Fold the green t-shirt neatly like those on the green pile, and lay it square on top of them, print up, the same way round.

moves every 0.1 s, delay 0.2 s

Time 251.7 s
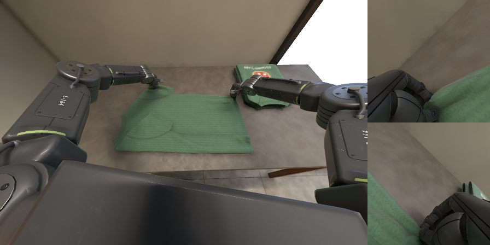C560 R573639377500600501497499600000t515538602i517549606m505546605r489541602l477543592e596557292 L455643399500600501503501400000t514464602i519452605m504454604r489457603l477456592e426561317

R499490492505500500500 L499471485506500500500
R500490491505500500500 L499470482507500500500t504469481i497521490r500501500l500501500
R499491490506500500500 L499470481508500500500m501509496e476483489
R499491490506500500500 L499470480508500500500e476486488
R499492489507500501500 L499471478508500500500t504469480i498523489m501510495r500501500l500501500e477488487
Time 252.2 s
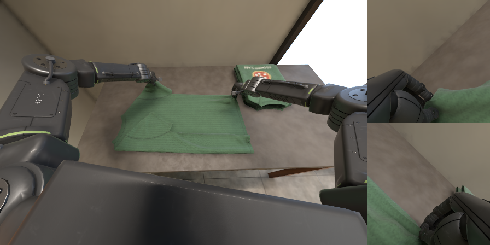C560 R573635375500600508497492600000t515538602i517549606m505546605r489541602l477543592e601556289 L454632394500599510503510401000t514463602i518452605m503455604r489458602l477457592e416554313

R500492488507500501500 L499473476508500500500i499523489
R500492487507500501500 L499474474508500500500
R500492486507500500500 L499475473509500500500r500501500
R500493486507500500500 L499477471508500500500
R500494486507500500500e511505486 L499479471508500500500
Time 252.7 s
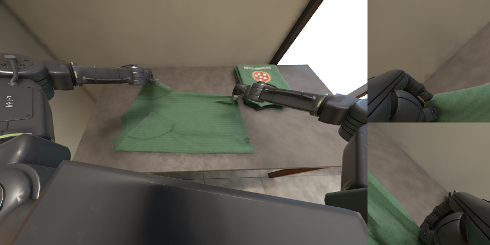C560 R573632370500598518497482598000t515538602i517549606m505546605r489541602l477543592e608558282 L454620384500597523503523403000t514463603i518452606m501456604r489459602l477458592e404550306

R500494487507500500500 L499482470508500500500
R500494487506500501500 L499484470507500500500
R500495487506500501500 L499487471507500500500
R500496487505499500500 L499488472506500500500
R500497488505500500500 L499491475505500501500e491500490
